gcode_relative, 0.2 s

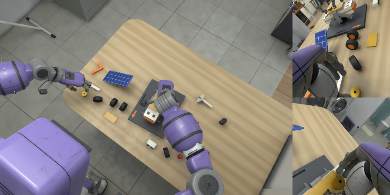R 603 -4 115, 0 0 -100, 89 46 0, 34, tips 15 22 124, 24 72 125, 7 71 125, -10 40 64. L 422 329 77, 1 1 -100, -64 76 0, 38, tips 15 -20 124, 24 -73 126, 6 -73 125, -10 -41 66. Base. Camera 271 -150 1058, 28 19 -94, 58 -82 0

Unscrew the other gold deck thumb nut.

T1 G91 G1 X0.3 Y0.3 Z0.7 A0.2 B0.1 C-21.9 S34.5
